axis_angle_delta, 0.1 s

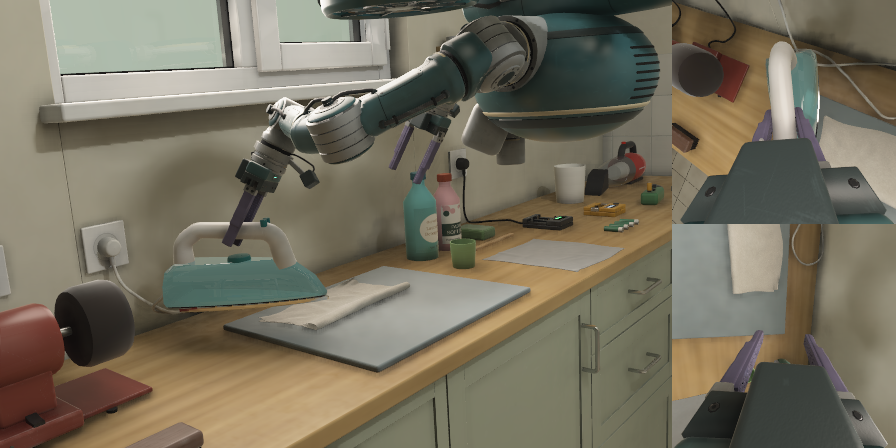R 394 -78 244, 41 22 -89, 91 -4 41, 60. L 427 376 188, 32 39 -86, 50 -84 -20, 29. Camera -542 1127 433, 68 -71 -19, -73 -68 -8

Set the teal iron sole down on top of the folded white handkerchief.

right position: 0.1 0.1 0.0
left position: -0.4 -2.1 0.5; rotation: 0.00 0.00 1.00 9.5; gripper: 0.0
